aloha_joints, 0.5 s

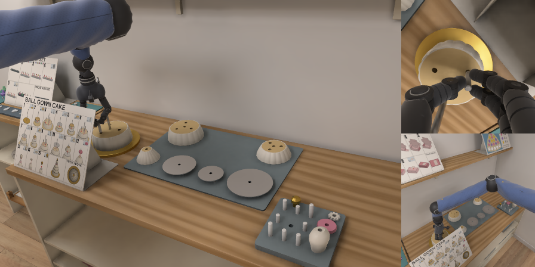R joints 88 7 -106 77 -67 0 26, 834 132 138, 5 9 -99, -70 72 3, 4, tips 0 -14 177, 15 11 177, -15 13 179. Torso joints 907. Base. Camera -64 -999 788, 72 49 -49, 52 -85 -10
[1.533, 0.123, -1.858, 1.340, -1.176, 0.002, 0.460, 0.03, 0.000, -0.014, 0.177, 0.015, 0.011, 0.177, -0.015, 0.013, 0.179, 0.907, 0.000, 0.000, 0.000]

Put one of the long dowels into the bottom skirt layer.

[1.530, 0.123, -1.859, 1.340, -1.174, -0.002, 0.459, 0.01, 0.000, -0.013, 0.176, 0.015, 0.011, 0.177, -0.015, 0.011, 0.177, 0.907, 0.000, 0.000, 0.000]
